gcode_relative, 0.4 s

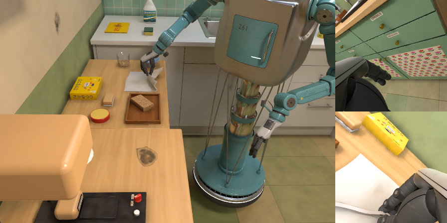R 269 -494 857, -2 2 -100, 66 -75 -2, 0, tips 15 33 125, 23 47 125, 7 48 126. L 290 220 773, 0 0 -100, -100 0 0, 96, tips 15 12 123, 21 -106 124, 4 -106 125. Camera 1169 469 1519, -61 -54 -58, -68 73 3

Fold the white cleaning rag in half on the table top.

T1 G91 G1 X32.9 Y-37.2 Z-2.0 A3.5 B3.2 C0.1 S0.0
T1 M100 (index) -0.6 -1.2 0.6
